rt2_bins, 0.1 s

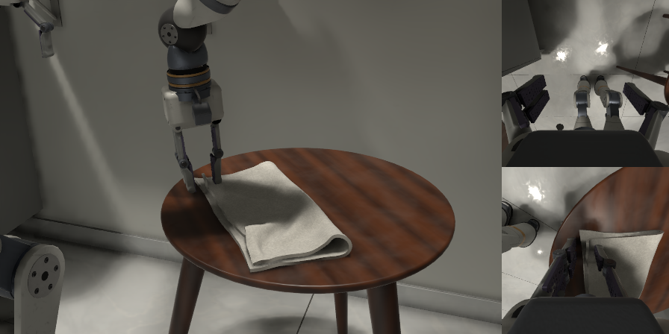R 265 -314 497, 4 -6 -100, 58 -81 7, 32. L 329 66 653, 0 0 -100, 0 -100 0, 120. Camera -475 -666 874, 86 31 -41, 33 -94 -2

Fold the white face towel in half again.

0 129 127 128 128 128 128 205 128 128 128 128 128 128 0
